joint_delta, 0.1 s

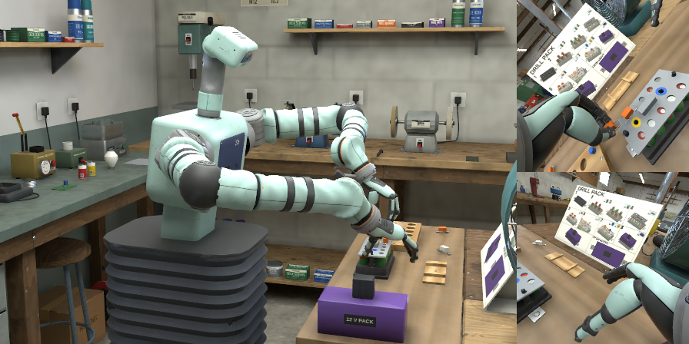R joints 64 77 -60 100 -95 42 -159, 559 -234 98, -9 50 -86, 99 17 0, 81, tips 13 -10 103, 18 89 104, 3 90 105. L joints 96 46 -84 112 78 -88 115, 510 32 103, 3 -2 -100, -99 11 -4, 7, tips 13 -28 104, 17 -47 105, 3 -47 105. Torso joints 231. Base. Camera 727 -1658 542, -31 93 -18, 95 31 0

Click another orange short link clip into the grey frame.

L535451480494550417637493t501481493i500513495m500505498 B500500500
